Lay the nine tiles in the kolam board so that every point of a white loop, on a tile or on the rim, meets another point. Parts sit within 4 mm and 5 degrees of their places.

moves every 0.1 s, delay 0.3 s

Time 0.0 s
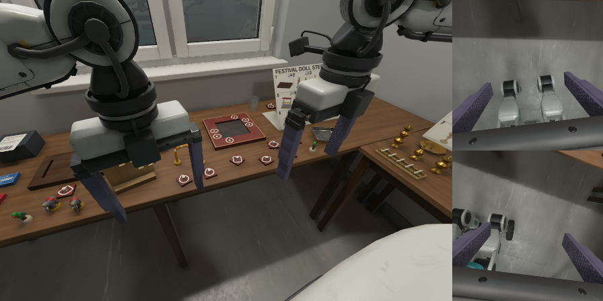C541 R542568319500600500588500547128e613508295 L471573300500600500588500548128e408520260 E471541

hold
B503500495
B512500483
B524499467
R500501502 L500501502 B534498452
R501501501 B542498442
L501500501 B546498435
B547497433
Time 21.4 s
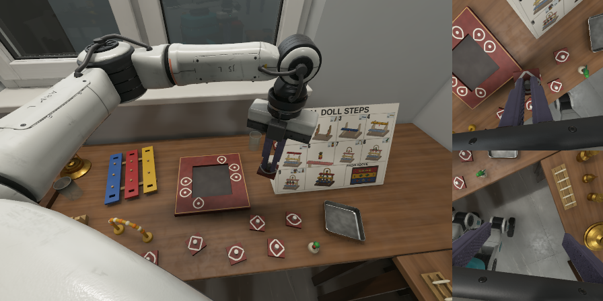C546 R596566248500600500590500456128e618505176 L528595327500600500590500457011e452533329 E526546

B510500569
B509500565
B508500559
B507501552
B506501545
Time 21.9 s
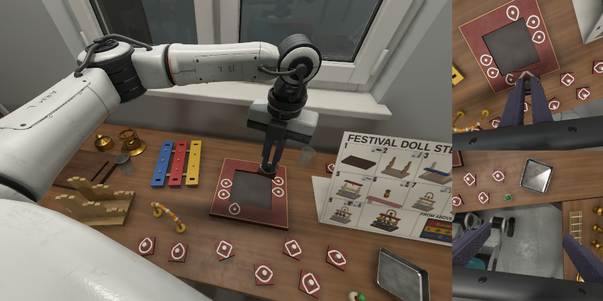C546 R596566248500600500590500456128e619505180 L528595327500600500590500457011e450533329 E526546

L501500500 B505500538
R500500499 B504500530
B503500522
R500500499 B502500513
R500500499 L501499499
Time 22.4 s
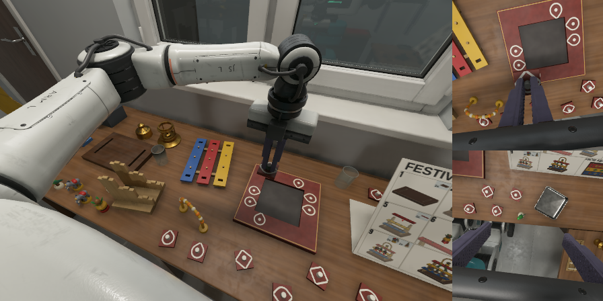C546 R596566248500600500590500456128e619505178 L528595327500600500590500457011e452533329 E526546

L501499499
hold
hold
hold
E490503
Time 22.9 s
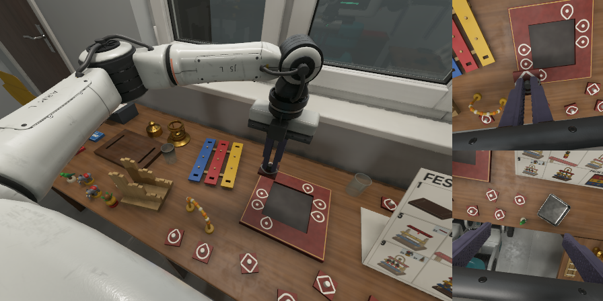C546 R596566247500600500590500456128e618506176 L528594327500600500590501457011e453533329 E526546

E464509
E431516
E403522
E389525
E395524
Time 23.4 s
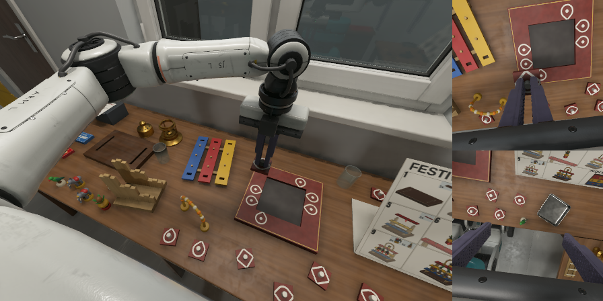C548 R594565260500600500595500468128e625505192 L516594330500600500595501469011e441532323 E518548

E420519
hold
hold
hold
hold
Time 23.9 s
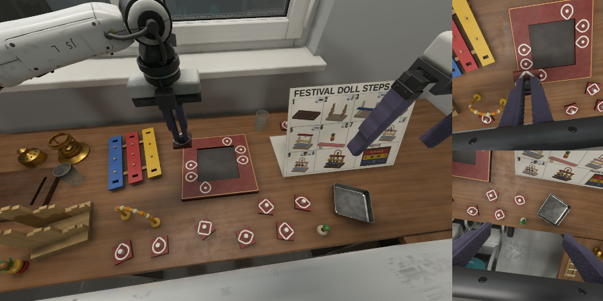C554 R568563303500600500599500517128e628503258 L466592328499600500598501518011e404530286 E490554

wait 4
R501501500500501500500
R503502501500502501500
R505504502500504501500
R506507502500506501500e505507495
R507510502500507502500e506510494
